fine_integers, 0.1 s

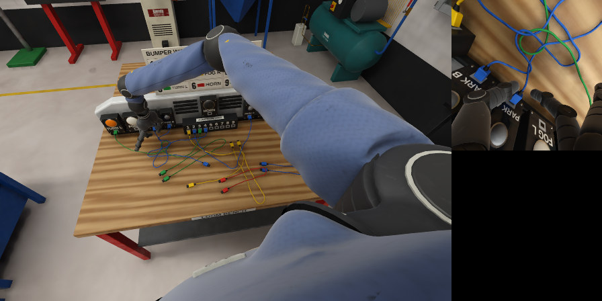R 963 -79 929, 22 -8 -97, -30 94 -14, 76, tips 0 -26 177, 15 126 155, -15 18 178. Base. Head -30 53. Camera 124 -42 1753, 52 -31 -80, -51 -86 0
96302,-7888,92868,-4737,28900,-1632,7575,0,-2591,17682,1517,12635,15515,-1517,1831,17829,0,0,0,-5320,9177

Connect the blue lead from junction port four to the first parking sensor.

96164,-8137,92907,-4739,28928,-1677,7587,0,-2647,17676,1517,12633,15518,-1517,1796,17813,-8,-4,-4,-5314,9175
